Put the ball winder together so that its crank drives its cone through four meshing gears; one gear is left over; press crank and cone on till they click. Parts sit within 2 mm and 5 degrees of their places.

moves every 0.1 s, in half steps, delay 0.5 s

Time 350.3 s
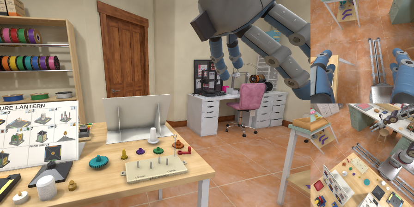C513 R541500312562576520521508403126t518426647i518574647m482574647r482426647e429400270

hold
R493492514500496500500
R482478534500488500500
R469466556499476498500
R461460572501468498500
R461460579501464498500
R465458578501462498500
R465460573501460498500
R465462571501460498500
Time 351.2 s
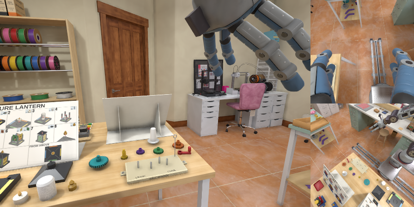C513 R538497317561576523527508404126t518426647i518574647m482574647r482426647e428400270

R466462569501460498500
R466462567501462498500
R467462564501462498500
R465462565501460498500
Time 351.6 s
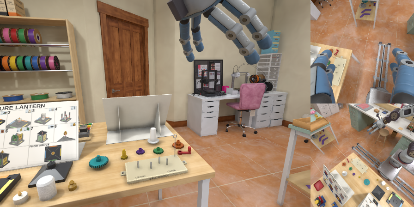C513 R530489333554575538551507414126t518426647i518574647m482574647r482426647e423400267

R465466565501460498500
R465468563501462498500
R467468563499462498500
R467466564501462498500
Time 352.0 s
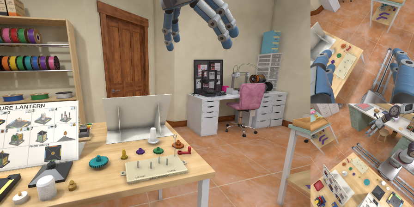C513 R523481348543573552573506431126t518426647i518574647m482574647r482426647e422400266

R468466568501462498500
R467468571501460498500
R465468573501462498500
R464466576501462498500
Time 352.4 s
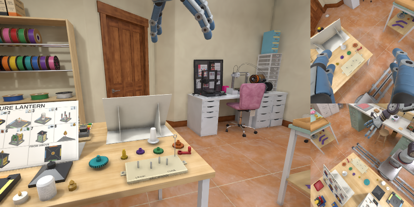C513 R515473362529573562589504454126t518426647i518574647m482574647r482426647e424400267

R462470576501464498500
R464478576501466498500
R469492564502472499500
R477510545500480500500
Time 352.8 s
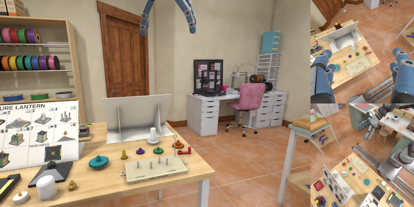C513 R507466377511572568598502481126t518426647i518574647m482574647r482426647e430400272

R486514524500490500500
R494508510
hold
hold
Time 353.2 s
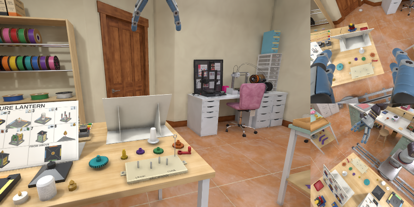C513 R499461393495572569600500507126t518426647i518574647m482574647r482426647e437401280

hold
R501504502
R499510504e496510507
R497518505e492518510
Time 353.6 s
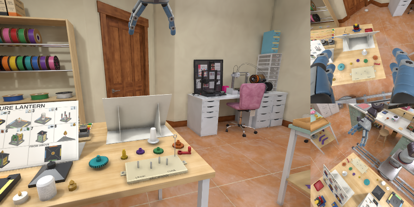C513 R496463397491572568599500513126t518426647i518574647m482574647r482426647e440402284

R497526505e487524514
R500528500e487528514
R499536502e484534517
R501542502e484538519
R500548500e484540519
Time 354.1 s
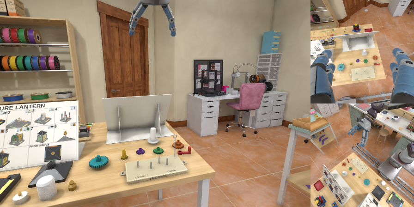C513 R496464398491572569599500513126t518426647i518574647m482574647r482426647e440402285

R500550500e484540519
R500546500e486540518
R500542500e486540518
R500542500e486540516
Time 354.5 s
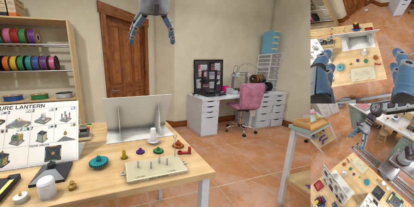C513 R496471399491572569599500513126t518426647i518574647m482574647r482426647e437408288

R500542500e488540516
R500540500e488540516
R501540498e488540516
R500542500e490542515
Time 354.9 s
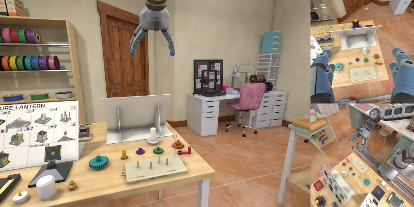C513 R496482399491572569599500513126t518426647i518574647m482574647r482426647e434417292

R500540500e489542513
R500542500e489542513
R499542498e489542513
R499544498e491542513
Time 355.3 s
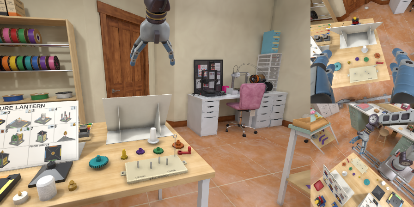C513 R496490399491572569599500513126t518426647i518574647m482574647r482426647e431425295

R499542498e491542513
R500542500e493542512
R502540499e493542512
R502542499e493542512
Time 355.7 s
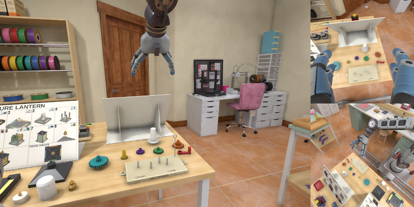C513 R496499399491572569599500513126t518426647i518574647m482574647r482426647e429434298

R500542500e492542510
R500542500e492542510
R499540498e494542510
R499544498e494542510
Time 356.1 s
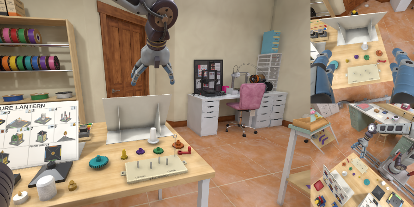C513 R496508398491572569599500513126t518426647i518574647m482574647r482426647e426443301

R499544498e496542507
R500542500e496542507
R500542500e496542507
R502542499e498542507
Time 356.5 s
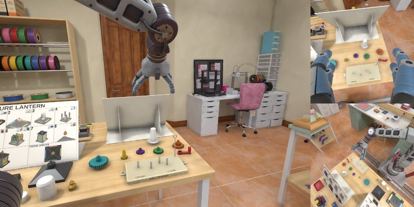C513 R496517398491572569599500513126t518426647i518574647m482574647r482426647e425452303

R501542498e498542507
R499542498e497542505
R500544500e497542505
R500542500e499542504
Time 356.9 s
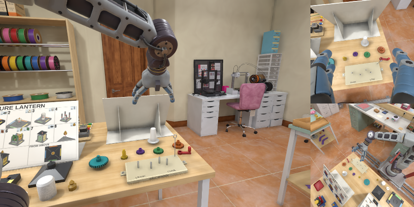C513 R496526398491572569599500513126t518426647i518574647m482574647r482426647e424461305

R500542500e499542504
R499540498e499542502
R500542500e499542502
R500540500e499542502
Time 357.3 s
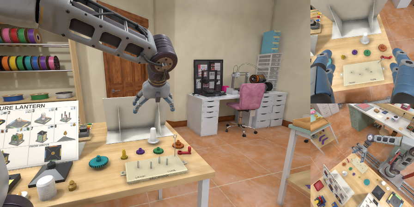C513 R496536398491572569599500513126t518426647i518574647m482574647r482426647e423470306

R500542500e501542502
R501542498e500542500
R501542498e500542500
R500540500e500542500
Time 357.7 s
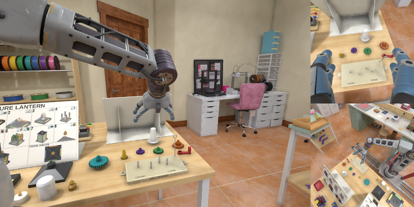C513 R496544397491572569599500513126t518426647i518574647m482574647r482426647e422479307

R500538500e499542498
R500532500e499542498
R500524500e499536498
R500518500e499524498
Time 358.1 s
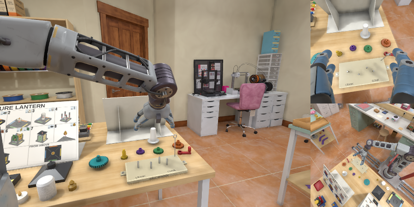C513 R496553397491572569599500513126t518426647i518574647m482574647r482426647e422488307

R500512500e500514500
hold
hold
R500502500
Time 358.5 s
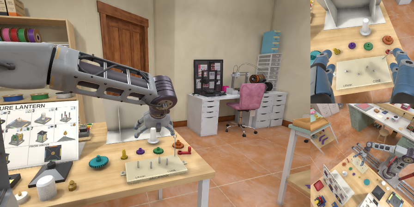C513 R496561397491572569599500513126t518426647i518574647m482574647r482426647e422497307

hold
hold
R516500521500508500500t500502500i500498500m500499500r500501500
R533498545502518499500t500505500i500495500m500495500r500505500
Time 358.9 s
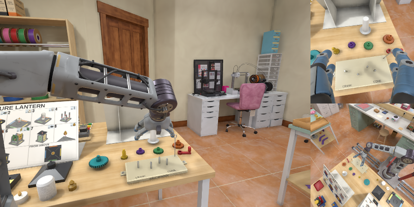C513 R496563397491572569599500513126t518426647i518574647m482574647r482426647e422500306

R544502565502526499500t500508500i500492500m500492500r500508500
R547506570502534499500t500510500i500491500m500490500r500510500
R547512570502538499500t500510500i500490500m500490500r500510500
R545514567501538498500t500507500i500490500m500490500r500510500
R543518563501540498500t500505500i500489500m500490500r500510500
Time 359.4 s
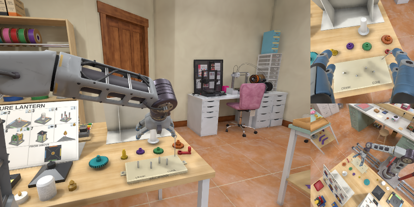C513 R498563400493572569600500509126t518428647i518572647m482573647r482427647e423500307

R541522560502540499500t500505500i500489500m500489500r500511500
R541524560504538499500t500506500i500489500m500489500r500511500
R542530559503538497500t500507500i500489500m500489500r500511500
R540534558501540498500t500508500i500489500m500489500r500511500
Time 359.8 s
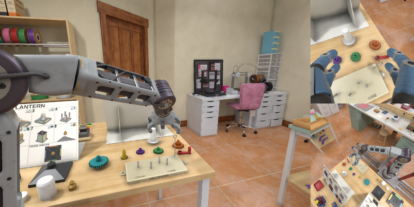C513 R509564415510572569599500485104t518440647i518560647m482560647r482440647e429501312

R536538557502538499500t500508500i500489500m500489500r500511500
R533546553504536499500t500508500i500489500m500489500r500511500
R530554550503534497500t500509500i500489500m500489500r500511500
R523556539501528498500t500509500i500488500m500488500r500512500
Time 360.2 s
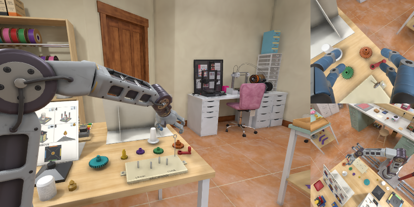C513 R518569428529571564591500458083t518447647i518547647m482547647r482453647e435503320

R515552525502522499500t500509500i500488500m500488500r500512500
R507534511502514499500t500510500i500494500m500494500r500506500
R503514503t500510500i500496500m500495500r500505500
Rt500511500
